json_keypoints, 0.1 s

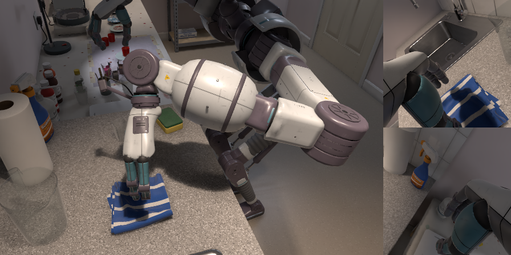R 613 88 376, 0 0 -100, 100 0 0, 52, tips 21 22 153, 29 94 155, 6 94 154. L 614 583 251, 0 0 -100, -21 -98 0, 86, tips 22 -5 153, 30 -111 155, 6 -111 155. Camera 650 1127 832, -22 -75 -63, -96 28 1
{"right": {"points": [612.9, 87.7, 495.7, 576.8, 87.8, 375.7, 648.7, 87.6, 375.6], "thumb": [21.2, 21.9, 153.2], "index": [29.5, 94.3, 155.0], "middle": [5.8, 94.2, 154.3]}, "left": {"points": [613.5, 582.5, 371.3, 603.0, 531.1, 251.1, 625.1, 634.7, 251.6], "thumb": [21.5, -5.0, 153.5], "index": [29.9, -111.2, 155.2], "middle": [5.9, -111.3, 154.6]}}

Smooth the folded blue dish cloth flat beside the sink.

{"right": {"points": [612.9, 87.6, 495.7, 576.6, 87.7, 375.8, 648.9, 87.5, 375.7], "thumb": [20.9, 21.5, 153.5], "index": [29.5, 93.5, 154.5], "middle": [5.5, 93.8, 154.5]}, "left": {"points": [601.7, 566.5, 349.7, 587.0, 518.9, 223.8, 624.3, 638.0, 236.9], "thumb": [21.5, 7.0, 153.5], "index": [29.9, -122.3, 155.2], "middle": [5.9, -122.3, 154.6]}}
